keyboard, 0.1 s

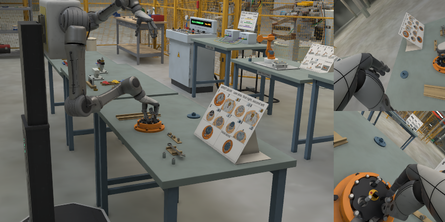R -73 686 2184, 4 100 -3, 92 -3 38, 4, tips 16 36 134, 17 65 136, 7 48 69, -11 45 62. L -129 277 2575, 0 100 0, -89 0 46, 104, tips 9 10 133, 25 -112 135, 6 -113 135, -11 -113 131. Base. Camera 743, 0 28 96, 100 -2 0

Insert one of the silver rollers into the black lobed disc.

R> z7 thumb -1 -2 0 index 0 2 0 middle 0 0 1 ring 0 -1 2
